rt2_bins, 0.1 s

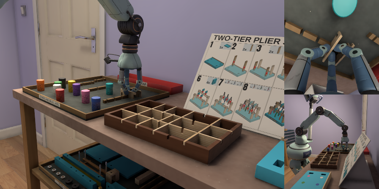R 518 154 34, 0 0 -100, 95 31 0, 9, tips 0 -12 148, 11 7 147, -11 7 147. Base. Camera 84 -712 280, 48 84 -26, 87 -49 4

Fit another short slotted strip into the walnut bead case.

0 128 128 128 128 128 128 248 128 126 128 128 128 128 125 130 128 128 128 128
